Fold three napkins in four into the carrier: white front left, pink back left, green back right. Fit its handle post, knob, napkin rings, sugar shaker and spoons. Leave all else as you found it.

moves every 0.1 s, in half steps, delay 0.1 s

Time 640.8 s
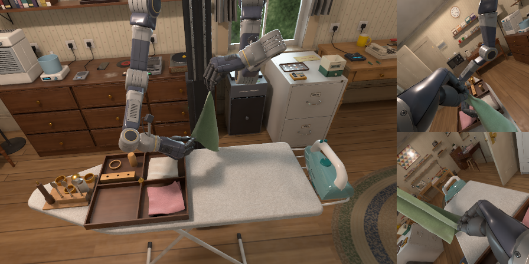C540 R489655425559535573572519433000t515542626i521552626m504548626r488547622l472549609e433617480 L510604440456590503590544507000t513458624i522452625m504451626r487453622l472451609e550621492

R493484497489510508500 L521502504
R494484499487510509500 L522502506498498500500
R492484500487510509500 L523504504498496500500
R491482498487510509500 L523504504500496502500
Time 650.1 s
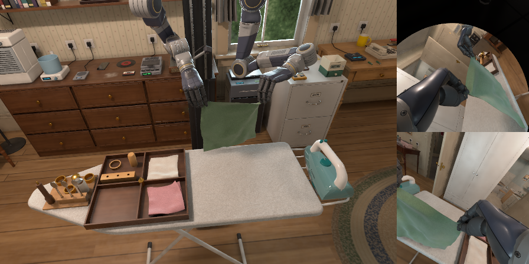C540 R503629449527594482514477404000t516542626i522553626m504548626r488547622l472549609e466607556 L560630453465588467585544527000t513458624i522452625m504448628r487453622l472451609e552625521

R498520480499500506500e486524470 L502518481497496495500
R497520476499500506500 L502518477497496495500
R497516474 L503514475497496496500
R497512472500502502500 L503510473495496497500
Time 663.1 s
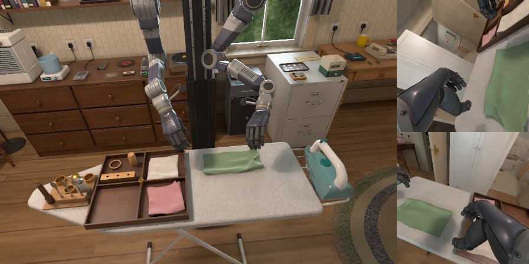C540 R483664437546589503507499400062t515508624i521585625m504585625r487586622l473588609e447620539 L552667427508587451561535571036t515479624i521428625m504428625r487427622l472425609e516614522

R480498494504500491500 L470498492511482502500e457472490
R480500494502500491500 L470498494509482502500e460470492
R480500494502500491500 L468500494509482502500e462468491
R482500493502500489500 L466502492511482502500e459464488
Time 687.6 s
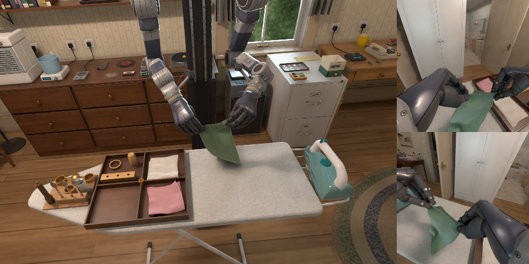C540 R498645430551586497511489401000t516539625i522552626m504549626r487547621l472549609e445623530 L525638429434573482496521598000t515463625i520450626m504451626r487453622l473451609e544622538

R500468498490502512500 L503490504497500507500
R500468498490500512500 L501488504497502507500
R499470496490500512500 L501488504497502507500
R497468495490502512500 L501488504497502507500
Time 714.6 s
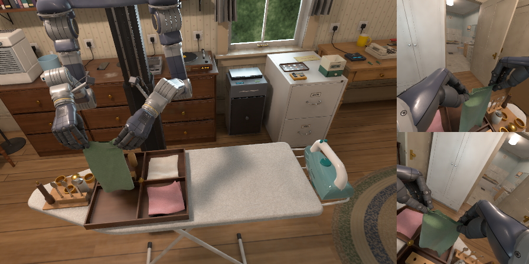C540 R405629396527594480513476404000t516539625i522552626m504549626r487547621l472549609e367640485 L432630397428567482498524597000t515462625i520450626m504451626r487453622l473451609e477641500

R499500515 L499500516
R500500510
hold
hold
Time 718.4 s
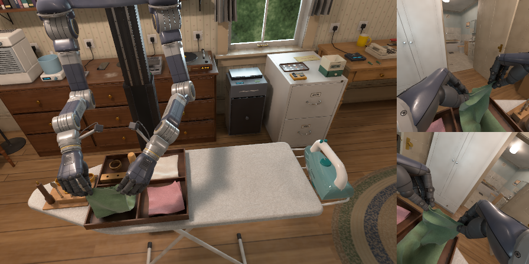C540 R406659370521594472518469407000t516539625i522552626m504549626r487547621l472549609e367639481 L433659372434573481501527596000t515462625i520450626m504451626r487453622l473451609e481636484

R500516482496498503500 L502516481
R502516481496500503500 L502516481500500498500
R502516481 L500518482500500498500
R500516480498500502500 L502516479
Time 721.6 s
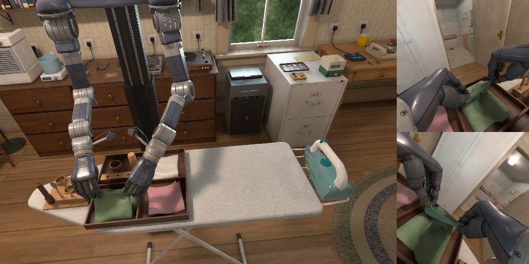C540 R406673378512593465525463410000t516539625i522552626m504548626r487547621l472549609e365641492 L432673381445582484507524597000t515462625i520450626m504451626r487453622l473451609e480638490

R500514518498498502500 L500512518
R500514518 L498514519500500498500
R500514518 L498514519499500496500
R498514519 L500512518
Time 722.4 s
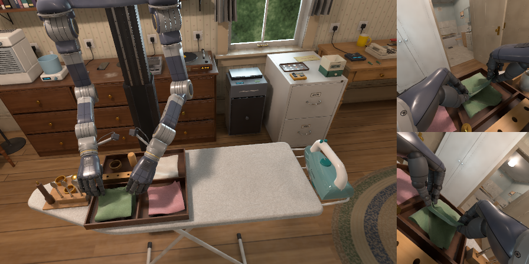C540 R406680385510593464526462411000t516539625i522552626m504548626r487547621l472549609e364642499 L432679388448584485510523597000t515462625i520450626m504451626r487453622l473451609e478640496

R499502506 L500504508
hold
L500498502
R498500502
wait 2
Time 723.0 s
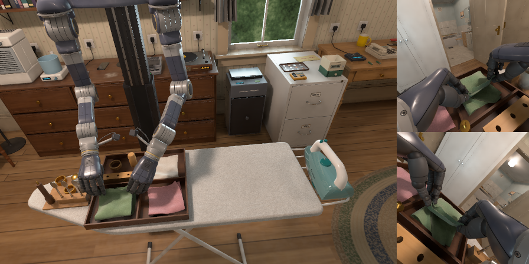C540 R406680386510593464526462411000t516539625i522552626m504548626r487547621l472549609e364642500 L432680389448584485509523597000t515462625i520450626m504451626r487453622l473451609e477640498

R499498504t501520492 L499498504
R499498506t501513494i499494497m500500498r500504501l499504501 L499498506t502486495i501506498m500500498r500495500l499496500
R500498508t500500498i499505500m500509500r500511501l499510501 L500498508t501499498i501494500m499490500r500490500l498488501
R500498508t499490499i499513500m500516500r500516501l499517501 L500496508t500508499i501487501m500488500r500479502l499480501
R500498508t500488500i499515500m500516500r501511500l500512500 L498496509t500511500i500485500m500487500r500485501l500486500
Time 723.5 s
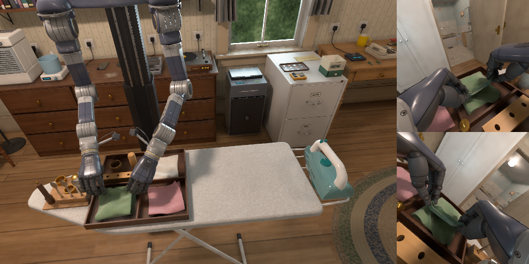C540 R405680387510593464526462411000t515539624i522553626m504551625r487551622l471553610e363642501 L432680390448584485510523597000t515461625i521448626m504449625r487449622l472447610e477640498

R502498508i500510499m500510500r500508499 Lt500511500i500487499m500490500r500492499
Rt500495500i500503499r500505499l501504499 L499498504t500505500i500495499m500495500r500498498l501498499
Rt500499500l501503499 Lr500499499
hold
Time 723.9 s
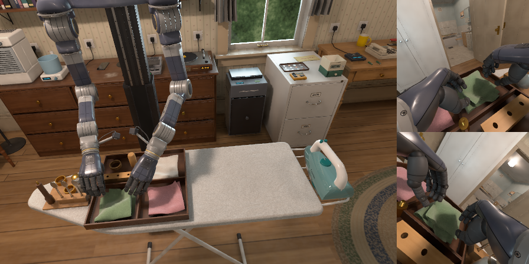C540 R405680388510593464526462411023t515528624i521566625m504566625r488564621l472565610e363642502 L431680390448584485510523597023t515472624i521434625m504435625r487435621l472433610e476641499

Rm500499500
R498498502
R499492506 L499492506
R500486510 L500486508
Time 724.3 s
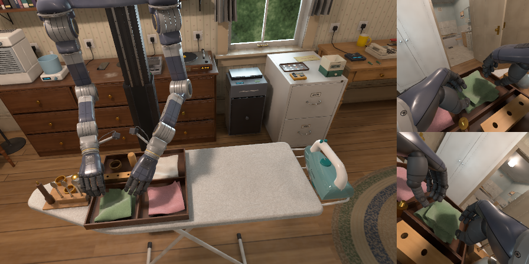C540 R405680388510593464526462411022t515528624i521565625m504565625r487566621l472568609e363642502 L431680391448584485510523597023t515472624i521434625m504435625r487434621l472432609e476641499

R498478513 L502478512
R498472513 L505472513
R498468511 L506470511
R500468508 L506470511
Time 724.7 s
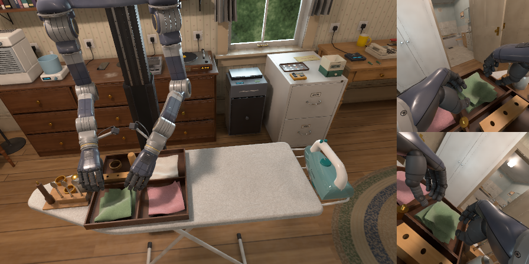C540 R405675390510593464526462411022t515528624i521565625m504565625r487566621l472568609e363642504 L432675393448584485510523597023t515472624i521434625m504435625r487434621l472432609e476641502

R499468506502502500500 L506468509500498498500
R499468506504502499500 L507468507502498498500
R499466504506504501500 L507470507501496496500
R499466504508506500500 L507470507501494496500
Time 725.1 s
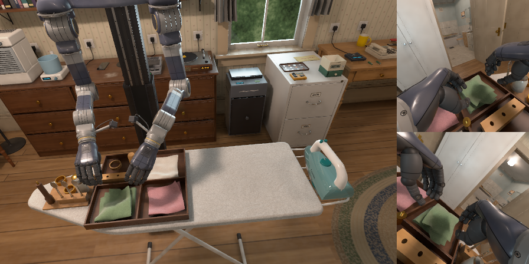C540 R405668392510593466525464410022t515528624i521565625m504565625r487566621l472568609e363642504 L434668394450585485508522597023t515472624i521434625m504435625r487434621l472432609e475641503

R499466504510506500500 L505470507501494496500
R497466505510506500500 L507470507501494494500
R496466503508506500500 L507470507501496494500
R496468503508504500500 L509468504499496496500
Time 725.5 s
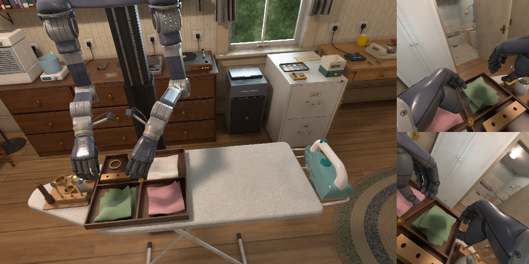C540 R404661392508596472521471407022t515528624i521565625m504565625r487566621l472568609e364642500 L436662395454587483505521598023t515472624i521434625m504435625r487434621l472432609e474641504

R496466501510504500500 L509468504499494496500
R494468501510506500500 L509472504501494494500
R496472501506506501500 L507478503501496496500
R498480500504504501500 L505484503500496498500
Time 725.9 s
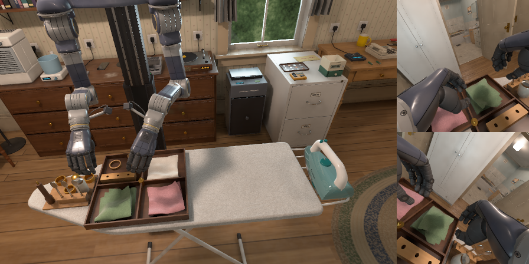C540 R403654392507597478517477404022t515528624i521565625m504565625r487566621l472568609e365642495 L438656396458589481501521598023t515472624i521434625m504435625r487434621l472432609e475641504

R498490502 L503490504500498498500
hold
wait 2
Rt504502500i500504501m500501501
Rt528515497i502524501m500513504r500505502l500501500
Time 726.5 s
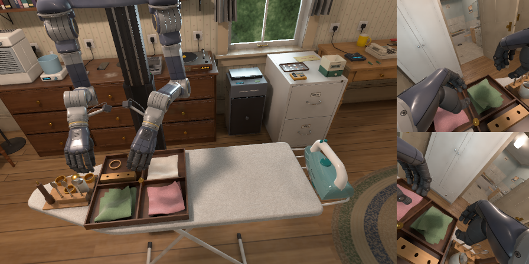C540 R403652392507598480516479404022t515528624i521565625m504565625r487566621l472568609e366641492 L438654396459589481500521598023t515472624i521434625m504435625r487434621l472432609e475641503

Rt546533485i504552492m499546503r498527503l497510500
Rt546550469i505562480m500565493r496556493l492530495
Rt521557457i504553472m500569476r496567478l490542487
Rt496548461i502528480m501542477l490542478
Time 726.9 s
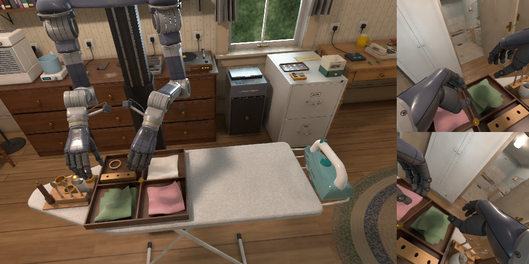C540 R403652392507598480516479404039t560556612i524613620m503607630r486593625l469579609e366641492 L438654396459589481501521598023t515472624i521434625m504435625r487434621l472432609e475641503

Rt492526477i501512489m501520485l496525483
Rt495508493i499500500m501504496
Rt499492506i493478518m499479514r500493506l501500499
Rt493478514i490445529m499432517r502454519l502478513
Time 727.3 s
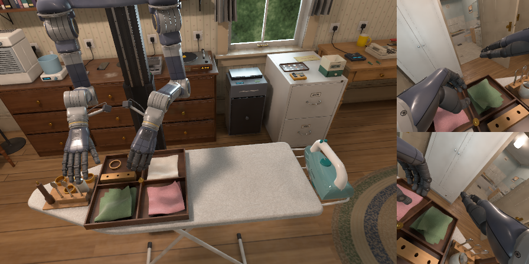C540 R403652392507598480516479404029t561601575i526641600m504649607r483640602l461620589e366641492 L438654396459589481501521598023t515472624i521434625m504435625r487434621l472432609e475641503

Rt481465512i493419522m501403485r505412500l509442512
Rt468457501i497429508m503420457r507412462l515424482
Rt471466493m503461455r505446450l513443461
Rt480477494l510475462
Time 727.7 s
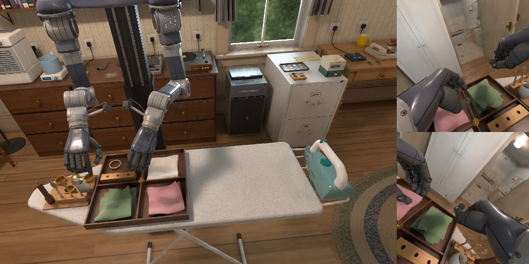C540 R403652392507598480516479404000t543569588i517565628m505552601r488555605l468563600e366641492 L438654396459589481501521598023t515472624i521434625m504435625r487434621l472432609e475641503

Rt491491495i500495499m500498493l504497481
Rt496497497m500500495r500500494l501500493
Rt498498499m500500496r500500495
Rt498498499i500498500
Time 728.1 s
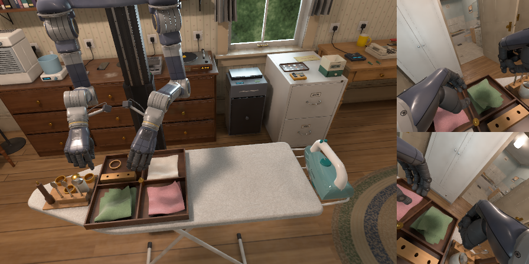C540 R403652392507598480516479404000t523546582i517549625m506543577r490540570l478538561e366641492 L438654396459589481501521598023t515472624i521434625m504435625r487434621l472432609e475641503

hold
hold
hold
R500502502502500502500 L505498505498504498500t500498500m500501500r500501500l500501500
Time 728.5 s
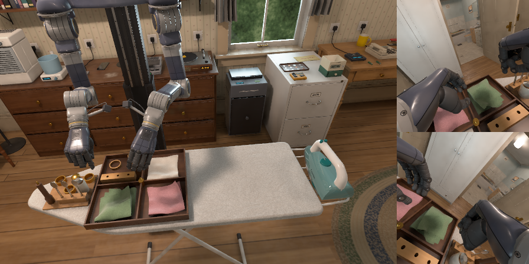C540 R403652392507598480516479404000t521544581i517547624m506544574r490540566l478539560e366641492 L438654396459589481501521598023t515472624i521434625m504435625r487434621l472432609e475641503

R502506502507500503500 L510498510498510498500t501493499i500502500m500502500
R505508503509502502500 L517500515497516496500t500498500i500501500m500501500
R505512503511502504500 L524500518497520495500t500495499i500503499m500502499
R505514503511502506500 L526500519497520495500t500503501i500501500m500499500
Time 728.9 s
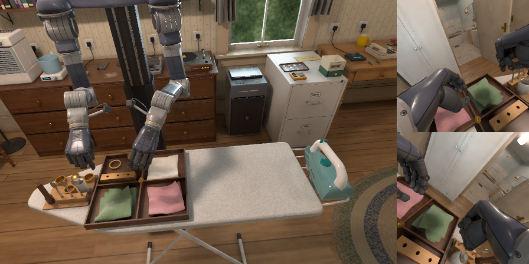C540 R404654393505599484515483403000t521544581i517547624m506544574r490540566l478539560e366641490 L440654397460590482508522597017t515468624i521435625m504436625r487435621l472433609e475641504

R505514503513502506500 L524500520497522495500
R505514503513504506500 L524500520497522495500i500499501
R505514503511504504500 L524502518495522495500
R505514503511502504500 L524504518495522493500
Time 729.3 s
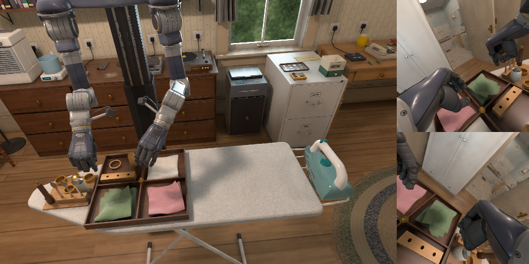C540 R404657393501600493514493401000t521544581i517547624m506544574r490540566l478539560e368640486 L446654402461591487524524594020t515470625i521436625m504436625r487435621l472433609e475641505

R503514504513502506500 L524502520496520493500
R505514503513502506500 L524502520497520495500
R504514501511502506500 L524504518497522495500
R504514501511502506500 L522506520497522495500
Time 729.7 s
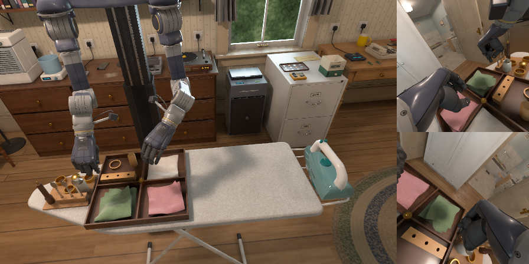C540 R405661394497600503512503401000t521544581i517547624m506544574r490540566l478539560e369639482 L452655405464593489540526588020t515471625i521436626m504436625r487435621l472433609e476641505

R503514504511504504500 L522506520497522495500
R503516504511504504500 L522506520497522495500
R502516502513502506500 L522504520497520495500
R504516501513502506500 L520504520497520495500
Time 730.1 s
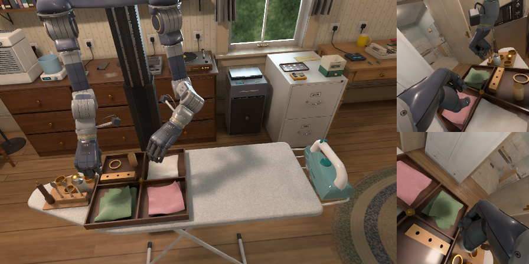C540 R406664394493599512509512401000t521544581i517547624m506544574r490540566l478539560e371637478 L457657410466594493556526579020t515471625i521436626m504436625r487435621l472433609e478641503

R504516501511502504500 L520506518496522493500e521496492
R503516504507502503500 L520506518497522495500
R501516504 L523506522497520495500
R501516506 L521508522497522495500
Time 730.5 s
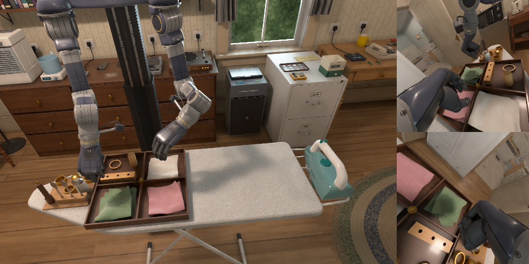C540 R407668394490597520507521402000t521544581i517547624m506544574r490540566l478539560e373636475 L462658414469595495569525568020t515471625i521436626m504436625r487435621l472433609e481640502

R501516506 L521510522496522493500
R503518504 L518512521497522495500
R502518502 L518514521497520495500
R500518502 L520516520495520495500
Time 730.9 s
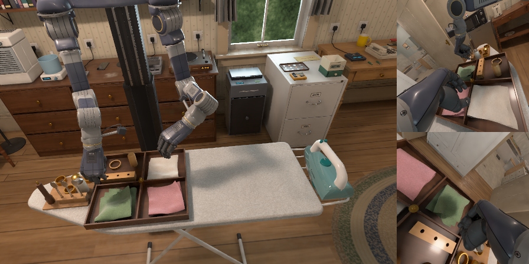C540 R408672395490597520507521403000t521544581i517547624m506544574r490540566l478539560e373636476 L467661418473596498580524555020t515471625i521436626m504436625r487435621l472433609e483640501

R501518504 L520516520495522493500
R501518504 L518516521496522493500
R501518504 L519518523497522495500
R501518504 L519520523497520495500
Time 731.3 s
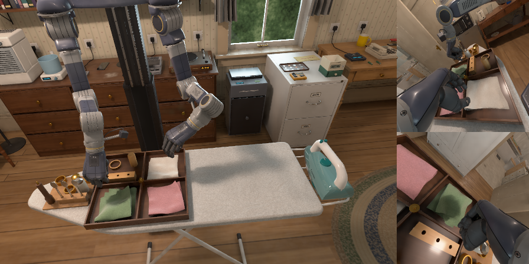C540 R408676395490597520507521402000t521544581i517547624m506544574r490540566l478539560e372637477 L472665422477597498589521541020t515471625i521436626m504436625r487435621l472433609e485639501

R503518504 L518520521497520495500
R503518504 L518520521496522493500
R503520504 L519522523496522493500
R500520502 L517524523497522495500
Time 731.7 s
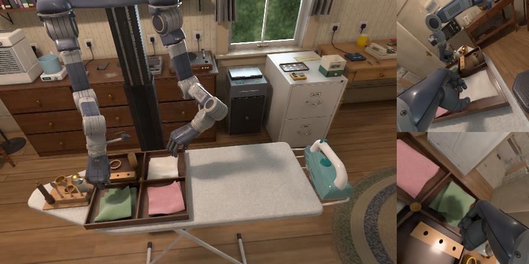C540 R409681396490597520507521403000t521544581i517547624m506544574r490540566l478539560e372637478 L476670427481598499595518525020t515471625i521436626m504436625r487435621l472433609e487639500

R500518502 L515522524497520495500
R500514502 L512518520497516495500
R501510504 L509512513497512496500
R500506502 L504506507
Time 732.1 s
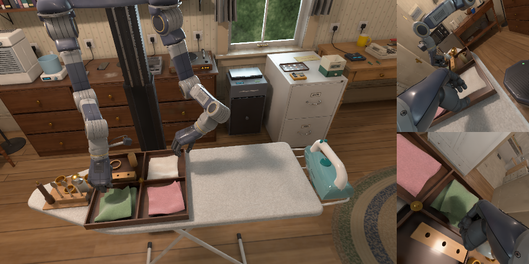C540 R409685396490597520507521403000t521544581i517547624m506544574r490540566l478539560e372637478 L480675431485599499598515510020t515471625i521436626m504436625r487435621l472433609e487639501

hold
hold
hold
R496500503 L498498502
R496504503
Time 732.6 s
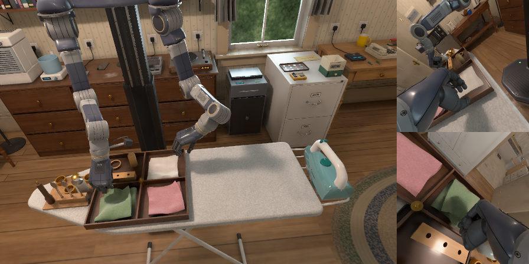C540 R410686396490597520507521402000t521544581i517547624m506544574r490540566l478539560e372637478 L481676432486599499599514507020t515471625i521436626m504436625r487435621l472433609e488639501

R496508503
R496512503
R496514503
R496512503
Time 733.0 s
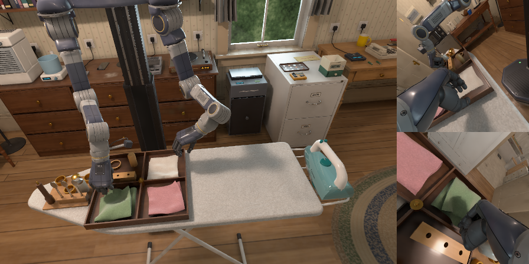C540 R409688396490597520507521402000t521544581i517547624m506544574r490540566l478539560e372638479 L481676432486599499599514508020t515471625i521436626m504436625r487435621l472433609e488639501

R498510502
R498506502
R498502500
hold
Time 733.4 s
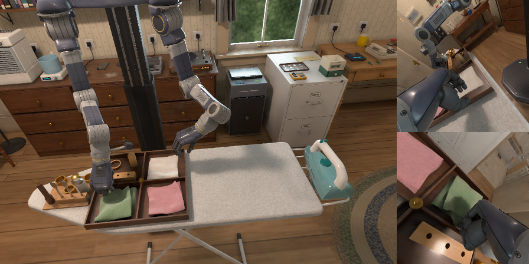C540 R409690396490597520507521402000t521544581i517546624m506544574r490540566l478539560e372638479 L481676432486599499599514508020t515471625i521436626m504436625r487435621l472433609e488639501

R498500502i500502501
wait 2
Ri499503501
hold
R496500501
R494500499
R489502498
R489502498i499503501
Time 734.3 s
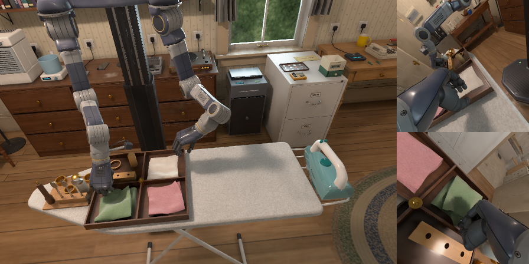C540 R409690396490597520507521402000t521544581i517547624m506544574r490540566l478539560e372638479 L481676432486599499599514508020t515471625i521436626m504436625r487435621l472433609e488639501

R487500498
R487500498
R489502498
R490500500i499503501
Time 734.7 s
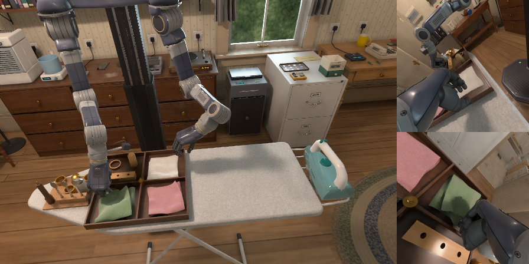C540 R407690395490597520507521402000t521544581i517547624m506544574r490540566l478539560e371638479 L481676432486599499599514508020t515471625i521436626m504436625r487435621l472433609e488639501

R492500500i499504501
hold
R496500501
hold
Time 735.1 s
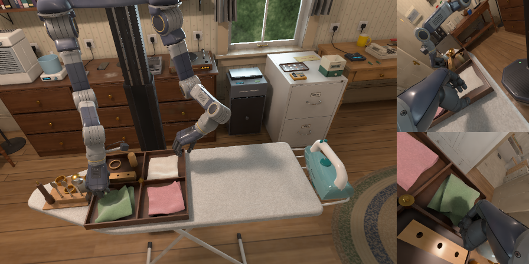C540 R406690394490597520507521402000t521544581i517547624m506544574r490540566l478539560e371638479 L481676432486599499599514508020t515471625i521436626m504436625r487435621l472433609e488639501

Ri499505501
hold
R498494502
R500484502i499506502
R500468502i499503501
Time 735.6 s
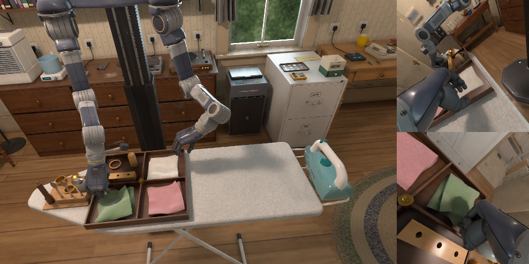C540 R405690394490597520507521402000t521544581i517548624m506544574r490540566l478539560e371638479 L481676432486599499599514508020t515471625i521436626m504436625r487435621l472433609e488639501

R500454502498500498500i500499500
R498446502495500497500
R497446505493500497500
R495446505493500495500
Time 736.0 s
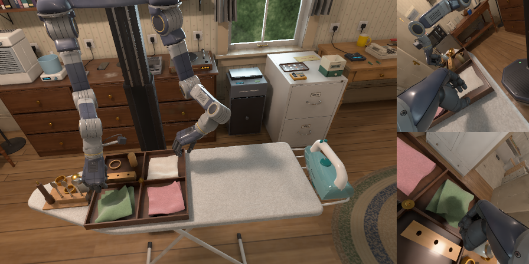C540 R406681394491598518507519402000t521544581i517549625m506544574r490540566l478539560e371638479 L481676432486599499599514508020t515471625i521436626m504436625r487435621l472433609e488639501

R495446503491500496500
R492448502491500496500
R491448504491500496500
R490448502491500496500
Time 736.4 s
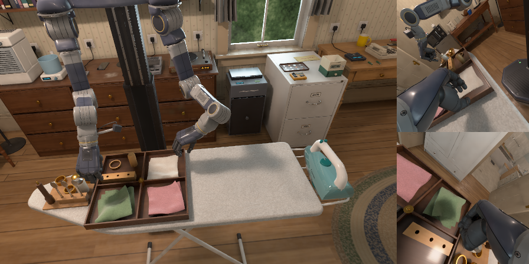C540 R405669394494599512508512401000t521544581i517548625m506544574r490540566l478539560e370638481 L481676432486599499599514508020t515471625i521436626m504436625r487435621l472433609e488639501

R488448502491500496500
R488448502491500496500
R486448503491500496500
R486452503493502495500
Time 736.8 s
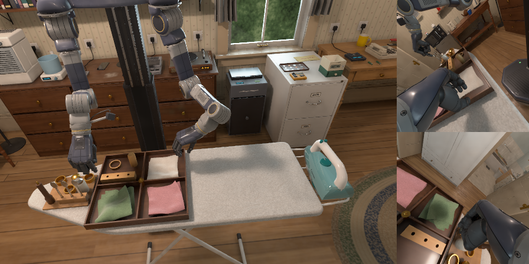C540 R403658394498600505508505400000t521544581i517548625m506544574r490540566l478539560e369639481 L481676432486599499599514508020t515471625i521436626m504436625r487435621l472433609e488639501

R489464504495502497500
R493478504496500499500
R496490503
hold
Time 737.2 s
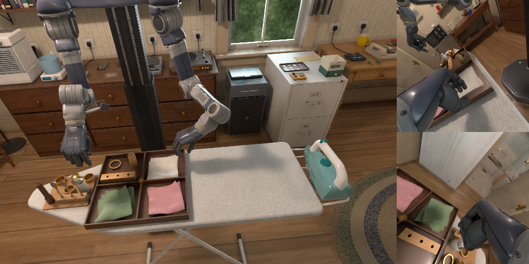C540 R401650394500600500508500400000t521544581i517548625m506544574r490540566l478539560e369639481 L481676432486599499599514508020t515471625i521436626m504436625r487435621l472433609e488639501

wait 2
Rt500500507i499509502m500500504
Rt498491529i500525505m499505522
Rt496467543i502543503m499528544
Rt495449535i504547498m500552545l501500500
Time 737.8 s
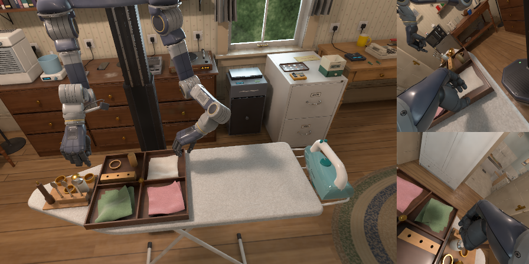C540 R401650395500600500508500400000t521544590i516557627m506543581r490540566l478539560e369639481 L481676432486599499599514508020t515471625i521436626m504436625r487435621l472433609e488639501

Rt496454516i505532496m501552528
Rt498471500i503518496m501533509
Rt499488497i504507498m501518500
hold
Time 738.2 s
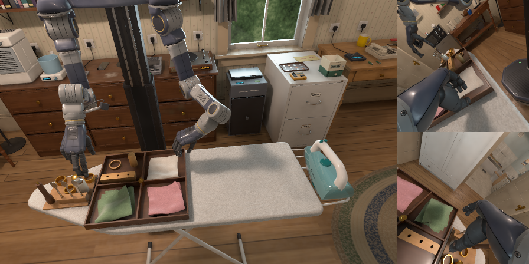C540 R401650395500600500508500400092t515493625i521603625m506597626r490540566l478539560e369639481 L481676432486599499599514508020t515471625i521436626m504436625r487435621l472433609e488639501

hold
hold
R482498500t500509501i500496501m500496500 L499498494
R461500498t500517501i500488501m500488500 L499498486
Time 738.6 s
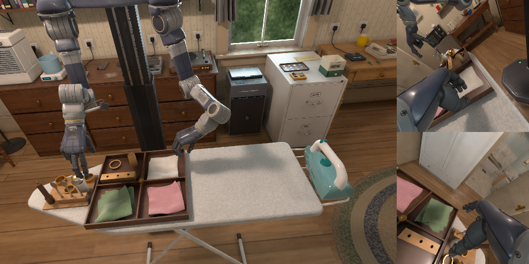C540 R401650395500600500508500400096t515488623i524606624m506606625r490540566l478539560e369639481 L481676432486599499599514508020t515471625i521436626m504436625r487435621l472433609e488639501

R440500496t500516501i500488501m500488500 L500500480
R427500494t500513500i500488500m500488500 L500500478
R425500492t500513500i500489500m500488500 L501502475
R427500492t500508500i500489500m500488500 L502504477
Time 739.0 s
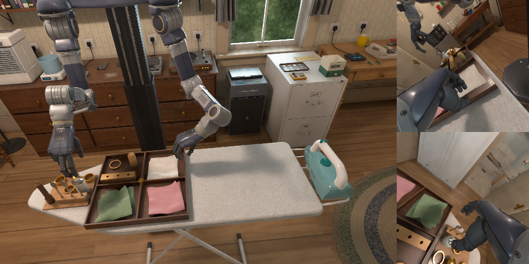C540 R389650393500600500508500400073t515505624i524593626m506593625r490540566l478539560e367639483 L481676428486599499599514507020t515471625i521436626m504436625r487435621l472433609e490637497

R431500491t500507500i500489500m500489500 L500504482
R435500490t500506500i500499500m500499500 L499504486
R437500490t500502500i500498500m500497500 L500506488
R439500492t500502500i500498500m500497500 L500510490
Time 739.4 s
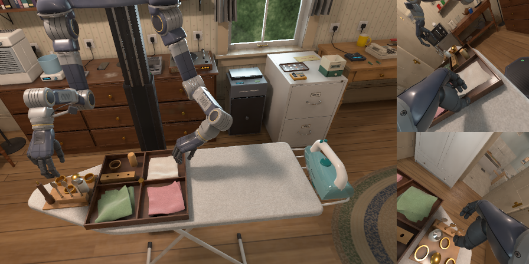C540 R374650390500600500508500400051t515515624i524580626m506581625r490540566l478539560e365639482 L481677423486599499599514508020t515471625i521436626m504436625r487435621l472433609e493636494

R445502490t500508499i499493499m500493499r500501498l501501498 L501510494
R447504490t500501500i500499500m500499500r500501500l501500500 L499512496
R449510490t500498500i500499500 L500522498
R453520489i500501500m500502500r500500501l500500501 L500534502
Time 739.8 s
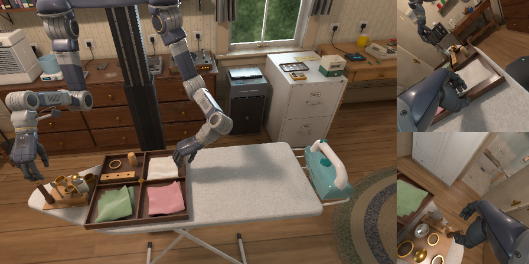C540 R361651388500600500508500400041t515521624i523577625m506577625r490540565l479539559e363638480 L481680421486599499599514508020t515471625i521436626m504436625r487435621l472433609e493635492

R464526491 L498538502
R478526494 L498534502
R490518500 L500520502
hold
